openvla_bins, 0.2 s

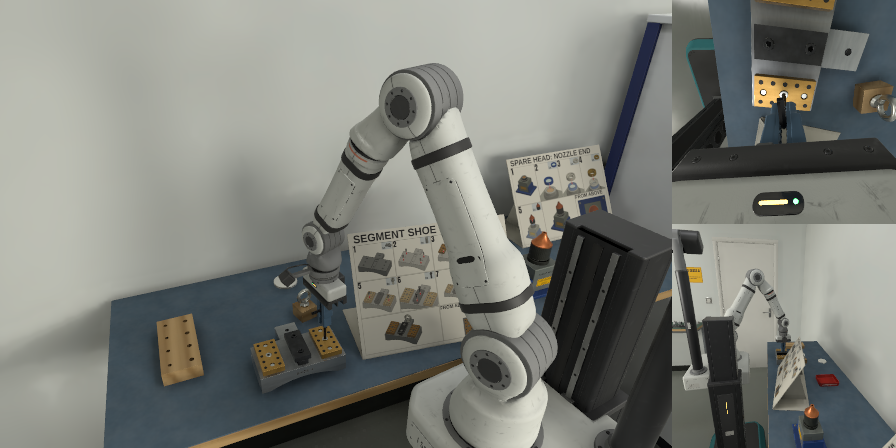R -26 218 1047, 0 88 48, -54 -40 74, 5. Base. Camera 806, 0 -88 -47

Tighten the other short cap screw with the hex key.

128 129 127 128 131 129 1 128 128 128
